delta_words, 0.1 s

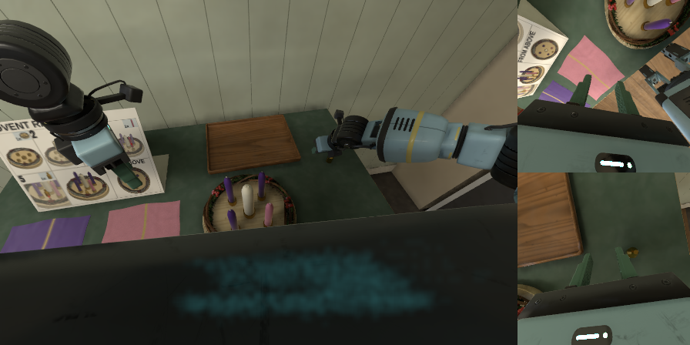R 236 544 498, -10 87 49, 98 0 19, 42. L -258 313 222, 0 100 0, 65 0 -76, 44. Base. Head -6 54. Camera 627, 0 81 58, 100 0 0

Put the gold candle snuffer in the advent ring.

R right 22 down 1 near 5 L right 0
